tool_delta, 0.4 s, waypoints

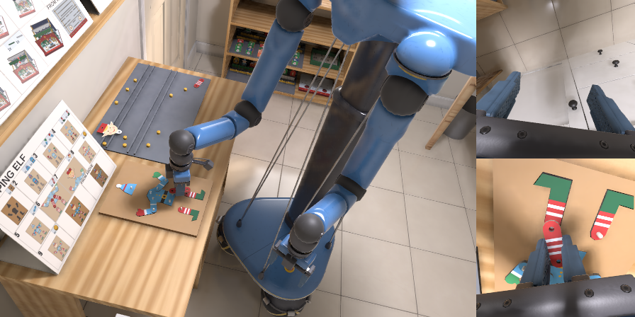R -51 1078 823, 0 100 0, 22 0 -98, 21. L 291 1068 549, -2 100 -2, 77 0 -63, 94. Base. Camera 1120, 10 74 67, 99 -13 0

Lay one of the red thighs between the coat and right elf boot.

R500500503500500500489 L500500500 B500500500
